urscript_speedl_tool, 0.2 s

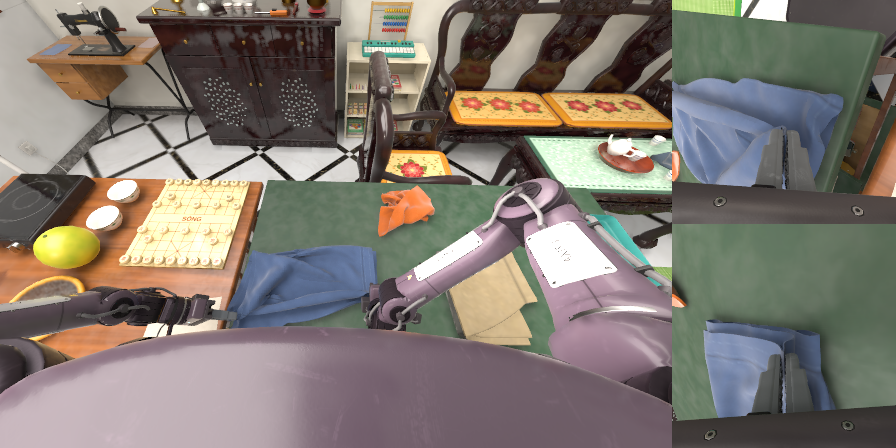R 119 714 195, 2 81 58, -4 58 -81, 3. L -306 701 122, 68 73 4, -73 68 -5, 2. Base. Head 2 58. Camera 1520, 0 85 53, 100 0 0

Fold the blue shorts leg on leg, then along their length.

speedl(in_tool([0.001, 0.030, 0.011, 0.05, 0.00, 0.00]), a=5) # right
rq_move(254) # right
speedl(in_tool([0.029, 0.026, 0.026, -0.04, -0.01, 0.15]), a=5) # left
rq_move(253) # left
set_base([0.000, 0.000, 0.00])
set_head([0.00, 0.00])
